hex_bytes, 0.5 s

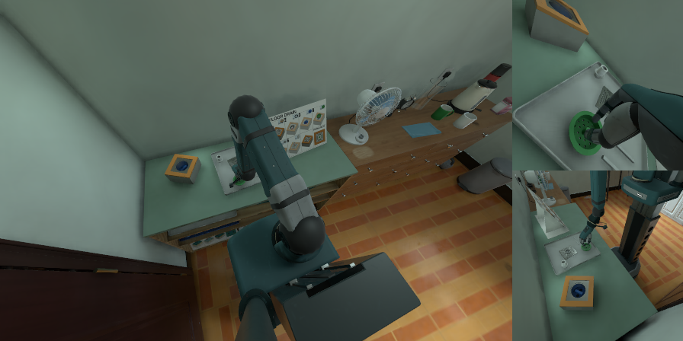R -107 876 502, 0 100 0, -46 0 89, 7, tips 15 31 124, 15 62 125, 6 43 74. Base. Camera 1728, 0 85 53, 100 0 0

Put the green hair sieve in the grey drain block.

7E57F084A80880280BE7C800800800800800800800800800800800800
